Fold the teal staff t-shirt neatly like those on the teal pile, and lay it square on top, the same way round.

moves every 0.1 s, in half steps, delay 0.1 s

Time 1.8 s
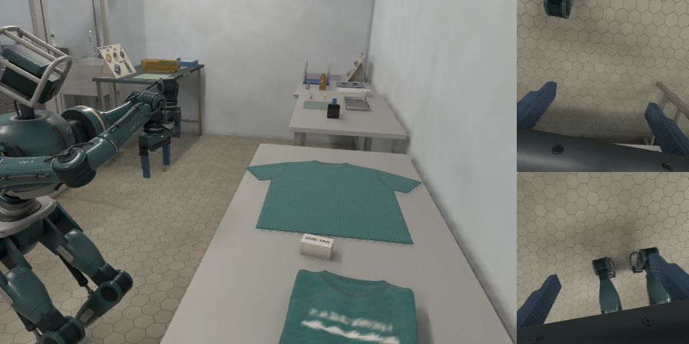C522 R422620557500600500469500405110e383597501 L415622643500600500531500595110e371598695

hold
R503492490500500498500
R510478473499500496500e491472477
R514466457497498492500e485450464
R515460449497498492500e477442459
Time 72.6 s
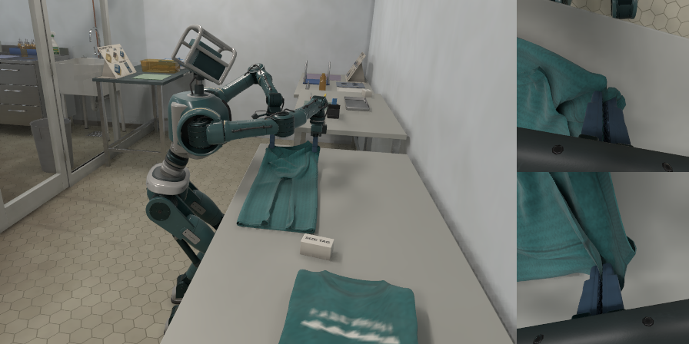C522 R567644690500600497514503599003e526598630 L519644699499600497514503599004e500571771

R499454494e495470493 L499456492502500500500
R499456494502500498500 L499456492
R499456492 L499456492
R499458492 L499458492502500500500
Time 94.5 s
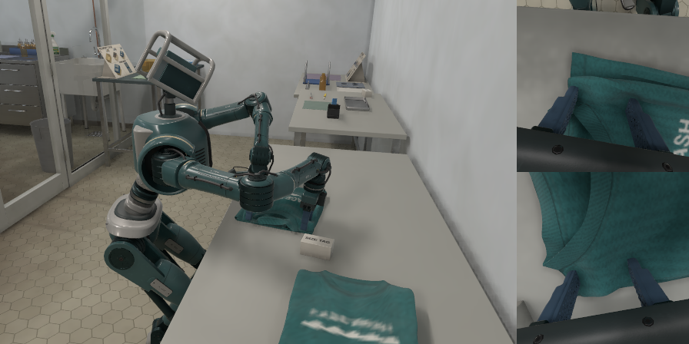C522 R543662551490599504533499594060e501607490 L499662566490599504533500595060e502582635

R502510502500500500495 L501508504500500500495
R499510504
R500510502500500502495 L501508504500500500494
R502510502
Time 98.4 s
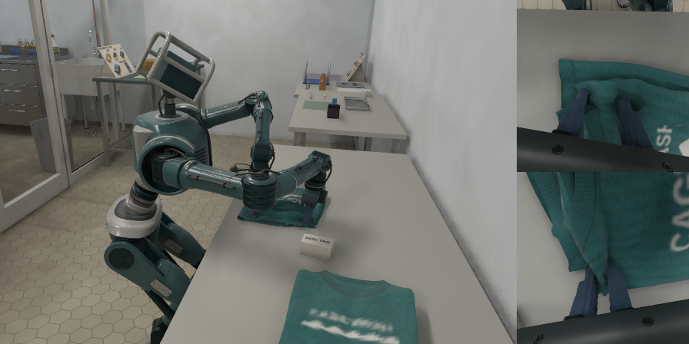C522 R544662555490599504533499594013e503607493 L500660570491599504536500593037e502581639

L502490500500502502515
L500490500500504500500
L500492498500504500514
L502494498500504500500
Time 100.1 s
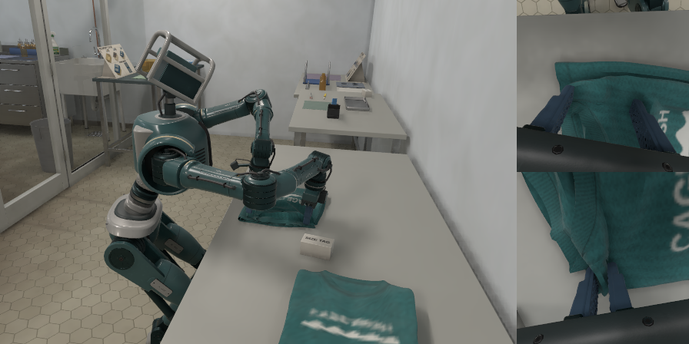C522 R545662555490599504533499594013e503607493 L500657570491599504541500591070e502580639

L497502496502510498495
L495502493504514497500
L493502493504516497495
L491502491504518497500
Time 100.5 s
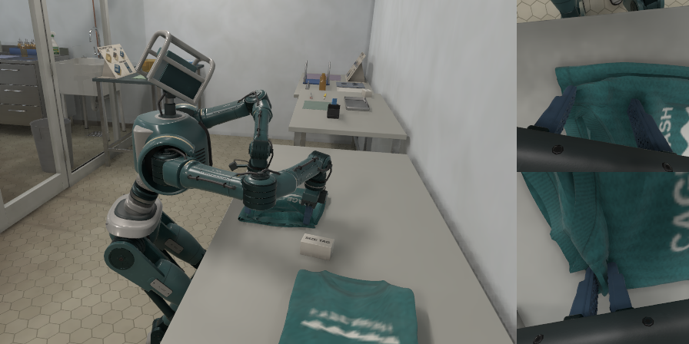C522 R545662555490599504533499594013e503607493 L499657569493599507548497588063e502580637

L493502493503518496500
L493504493503516496500
L495504495504512499500
L496502497502508498500
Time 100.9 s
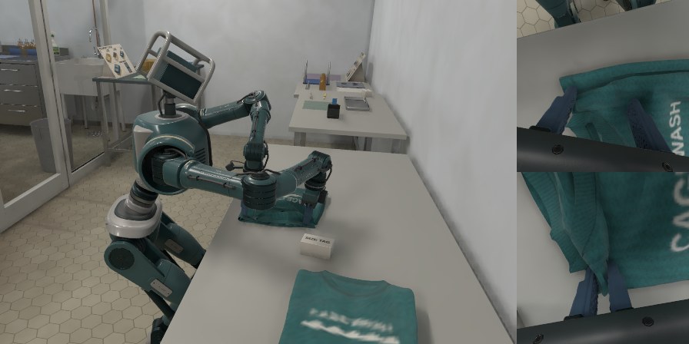C522 R545662555490599504533499594013e503607493 L497658567497599511559493580063e501580633

L500500500500502500503
hold
L502500500500500500497
hold
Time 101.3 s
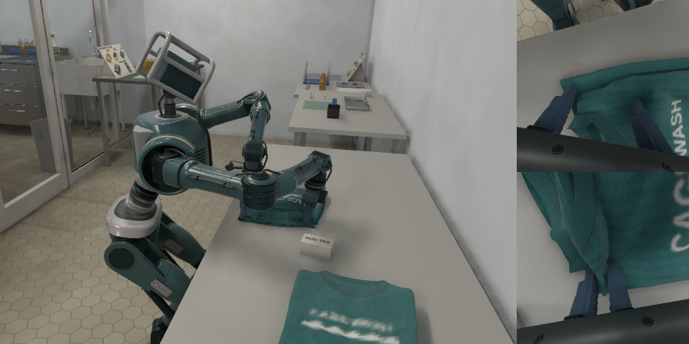C522 R545662555490599504533499594013e503607493 L497658567497599511560493580063e501580633

hold
hold
L500504500
L500508500
L500512500
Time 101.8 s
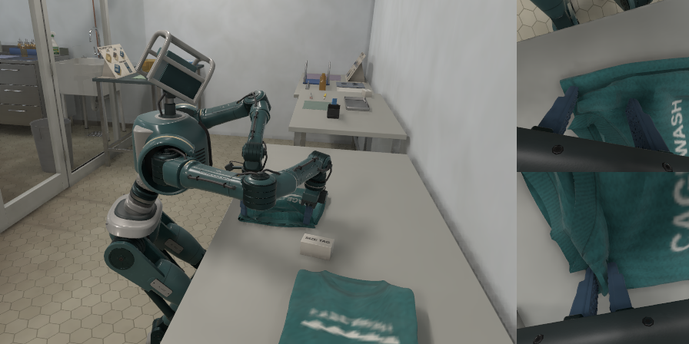C522 R545662555490599504533499594013e503607493 L497658567497599511560493580060e501580632

L502512500
L502510502
L500510502
L500510500
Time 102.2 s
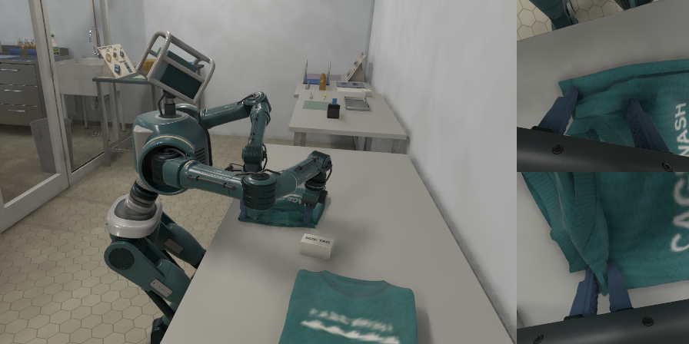C522 R545662555490599505533499594013e503607493 L497660567497599511560493580060e501581632

L500512500
L502512502
L500512502
L500512502
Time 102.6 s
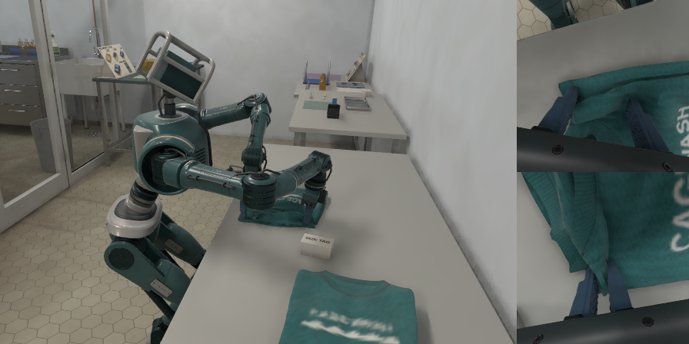C522 R545662555490599504533499594013e503607493 L497662567497599511560493580060e502583632

hold
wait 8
L502510502502500500495
L503510504
L503510506502500500490
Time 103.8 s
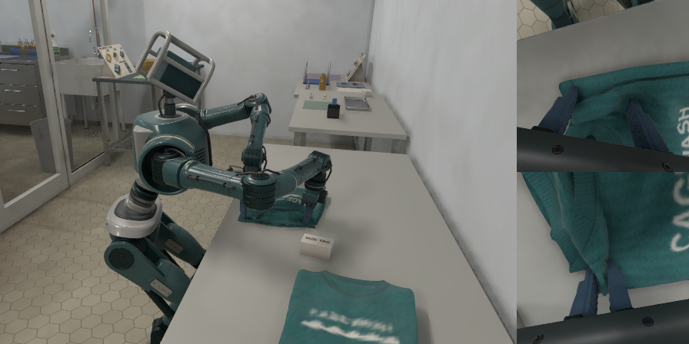C522 R544662555490599504533499594013e503607493 L497662567497599510560494580057e502583633

L503510506
L503510506504500501497
L505510509
L503510506504500499495
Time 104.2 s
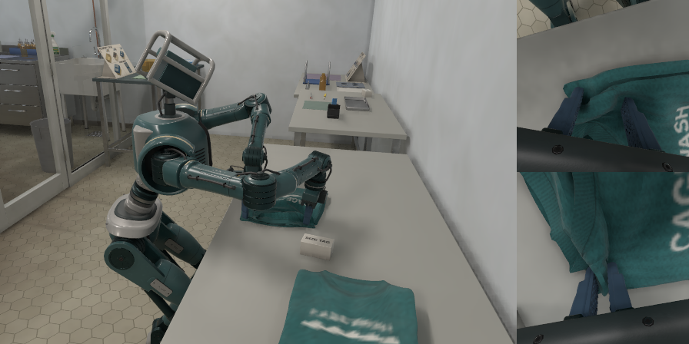C522 R544662555490599504533499594013e503607493 L497662568497599511560493580048e502583633

L505512509
L503510506502500498496
L505510509
L503510508504500501495
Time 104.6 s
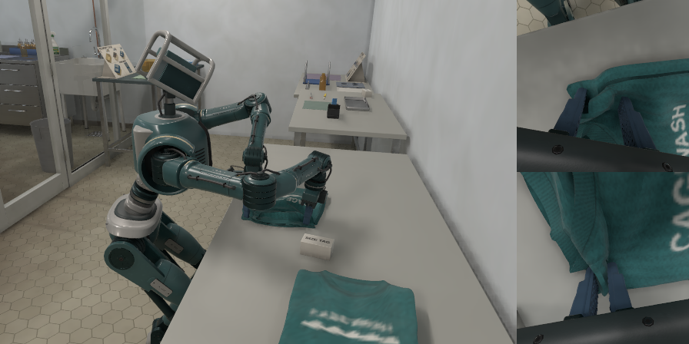C522 R545662555491599505533499594013e503607493 L498662569498599511560492580040e502582633

L505510509
L503510506504500499495
L505510509
L503512506504500499496
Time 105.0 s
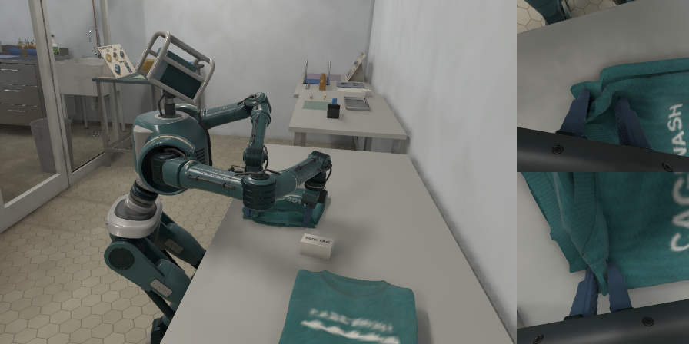C522 R544662555490599505533499594013e503607493 L498662570499599513560491579032e502582633

L505510507
L505510509504500501494
L505510509
L503510508504500499495
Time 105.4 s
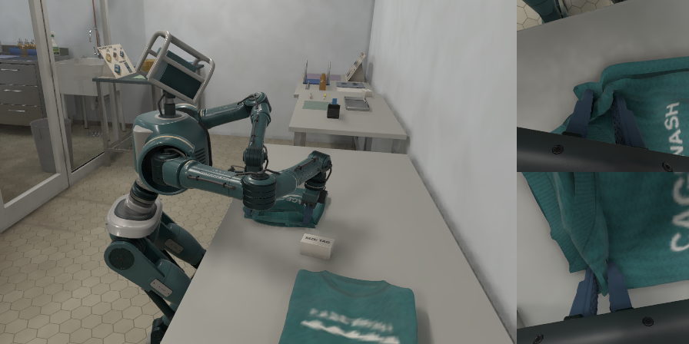C522 R544662555490599504533499594013e503607493 L499662570500599514560489579024e502582633

L505510509
L505510507504500499494
L505510509
L503510508504500499494
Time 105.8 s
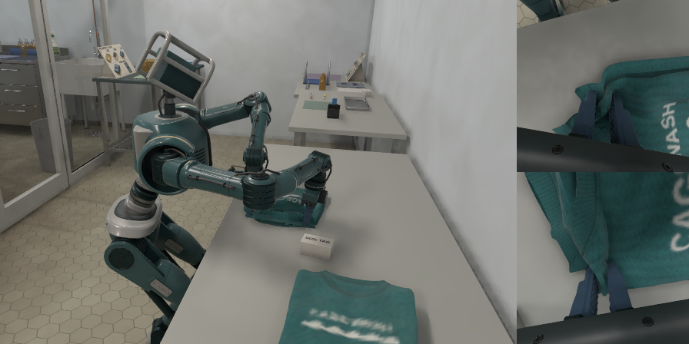C522 R544662555491599504533499594013e503607493 L500662571501599515560487579017e502582633

L505510509
L503508506504502499496
hold
L501510504502500500500
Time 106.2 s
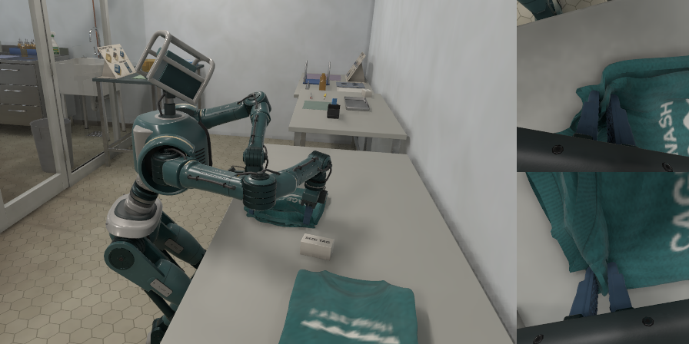C522 R544662555491599505533499594013e503607493 L500662572502599516560486579011e501581633

hold
L501510504502500502495
hold
hold
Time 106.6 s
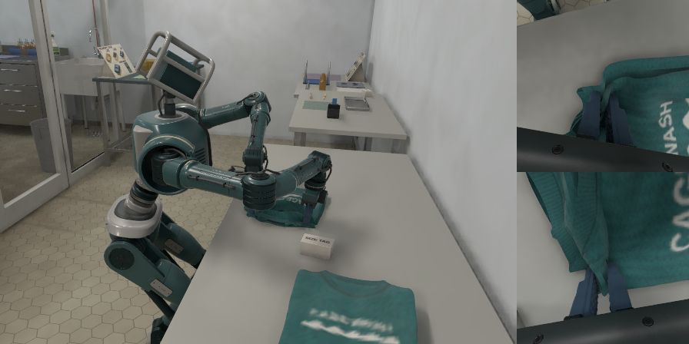C522 R544662555491599505533499594013e503607493 L500662572502599517560485579008e501581633

hold
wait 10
R502504500498500502500 L503502506497498504500
R502498502 L503494506495498507500
R501490504 L501488506495498507500
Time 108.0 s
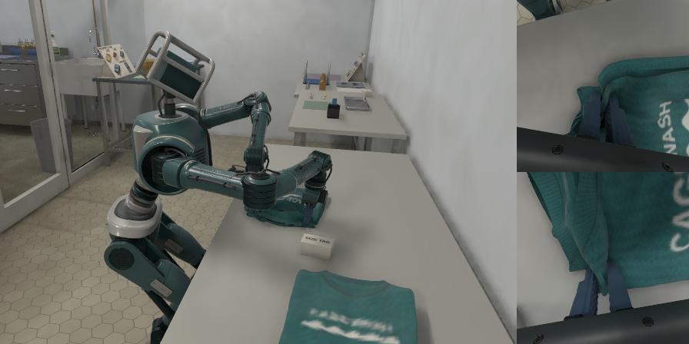C522 R545661555490599504533500594013e504607494 L500662572500599515560488579008e502581634

R501482504 L501480504495500505500
R503476504 L503474506497500504500
R503472506 L503472506497500504500
R503470508 L503470506496500503500
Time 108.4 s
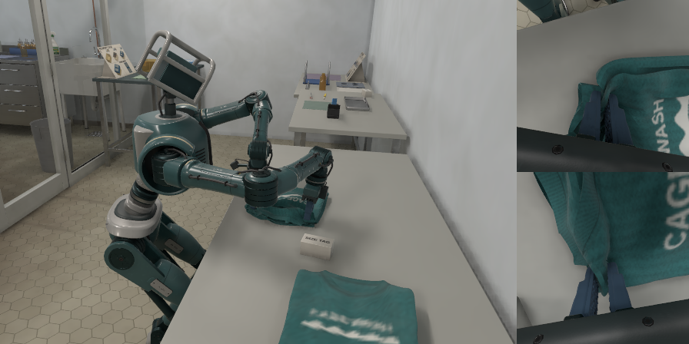C522 R545656556490599504533500594013e504605495 L501656574496599512560493580008e502580639

R505468511 L503468508
R504466513 L503464510498498502500
R504464513 L504462513497498504500
R504462513 L506462515497500504500
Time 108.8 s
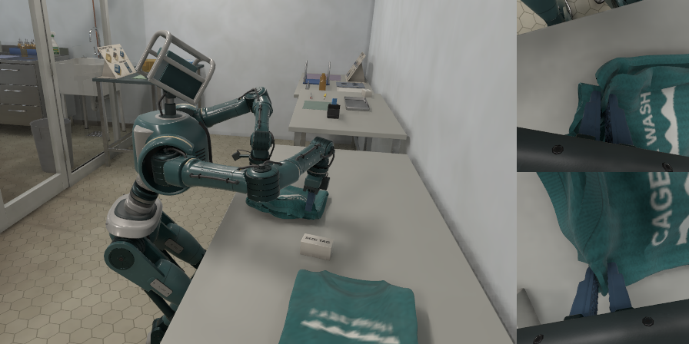C522 R546650558490599504533500594013e505602497 L501650575494599510559495580008e502578642

R506460515 L506462515498500502500e493480523
R508458517 L506460517498500502500e491478525
R506458519 L506458519498500502500
R507458521 L507458521498500502500
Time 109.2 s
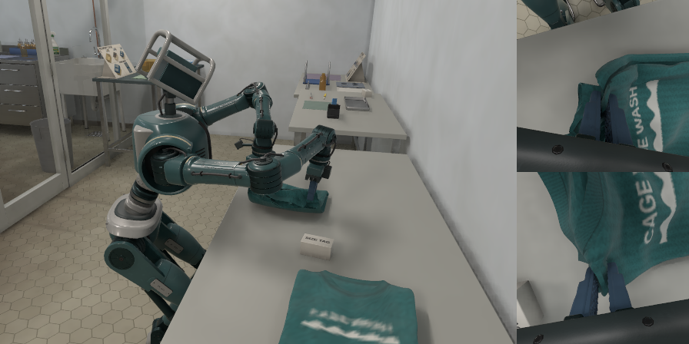C522 R547641562490599504533500594013e507599501 L503641579493599508559498580008e500575648

R509456521 L507458521497500504500
R509456523e506470529 L509458521
R509458523 L509458521498500502500
R509460523 L509458523
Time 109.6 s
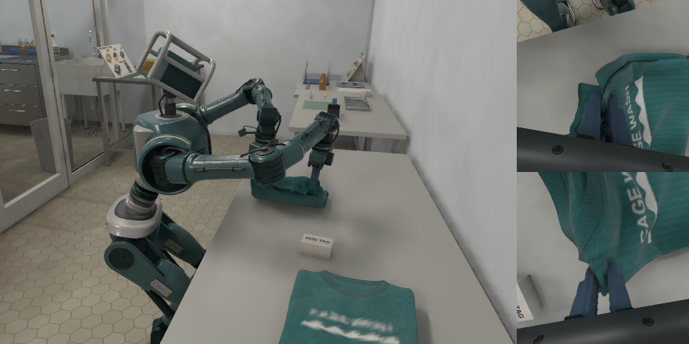C522 R549632566490599503533500594013e508594506 L505632584491599506559500580008e499572654

R509462523 L509460523
R509462523 L507462523500500502500
R507464523 L507464523
R507466523e498470532 L509468523e487486521
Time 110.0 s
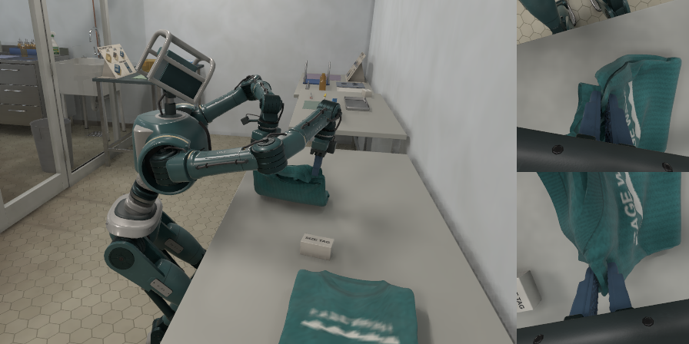C522 R551624571490599504533500594013e510589513 L506623589490599505559502580008e497570659

R507470521e496464532 L507470521500500500500
R508472519e496472530 L506470519
R506476517 L506476517
R505486511 L505486509
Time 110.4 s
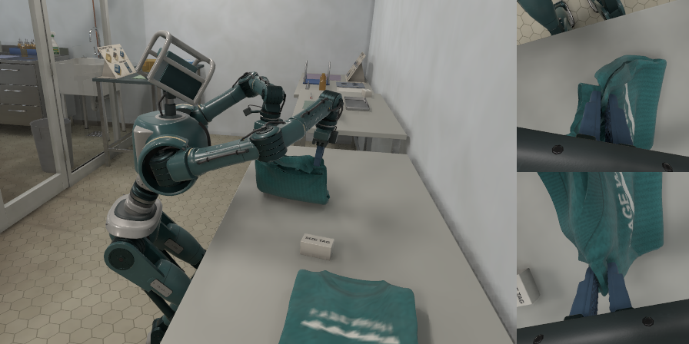C522 R553617576490599504533500594013e509582521 L508616593490599505559502581008e494567663

hold
L500500500500500500500
hold
hold
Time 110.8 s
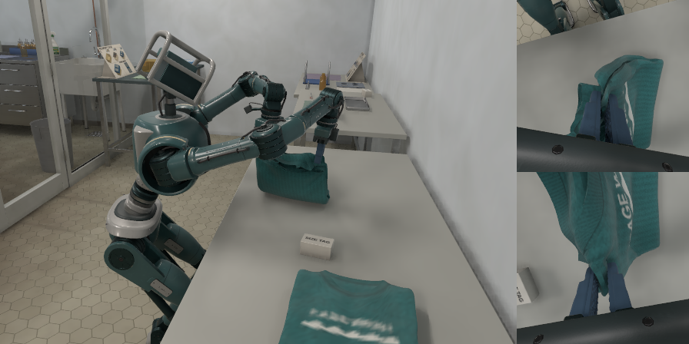C522 R553616577490599504533500594013e509582522 L508616594490599505559502581008e494567663

hold
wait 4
R500496500 L498496500
R500488500e500486500 L498488500e500486502
R498474500e500472498 L500474500e500472502
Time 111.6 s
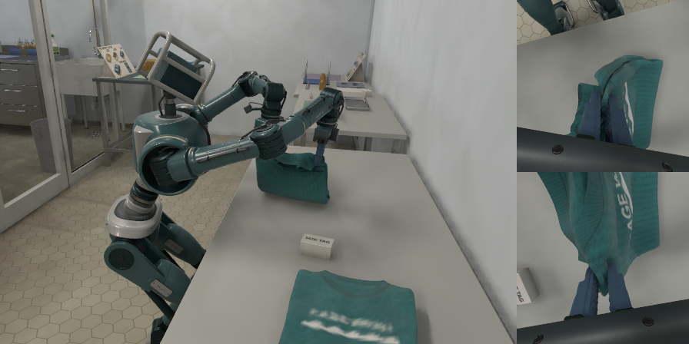C522 R553616577490599504533500594013e509582522 L508615594490599505559502581008e494567663

R498462500e500462498 L500462500e500462502
R500452500e500458502 L500452500e500458500
R502446500e499452506 L500446500e498454500
R500452500e499454504 L500452500e498456500
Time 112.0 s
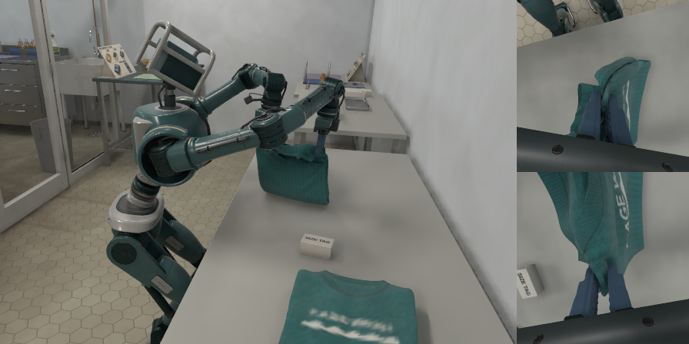C522 R553605577490599504533500594013e509572523 L508605594490599505559502581008e494557663

R500456500e500458500 L500456500e500458500
R500460500e500460500 L500460500e500460500
R500462500e500460500 L500462500e500460502
R500462500e500460500 L500462500e500460502
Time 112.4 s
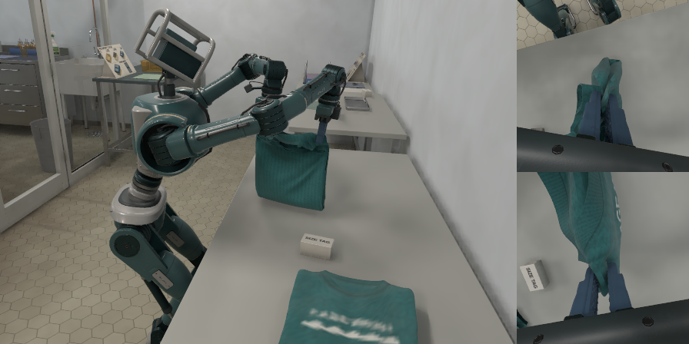C522 R553596577490599503533500594013e509563523 L508596594490599505559502581008e494548663

R500460500e500460500 L500460500e500460500
R500460500e500460500 L500460500e500460500
R500460500e500460500 L500460500e500460500
R500460500e500460500 L500460500e500460500
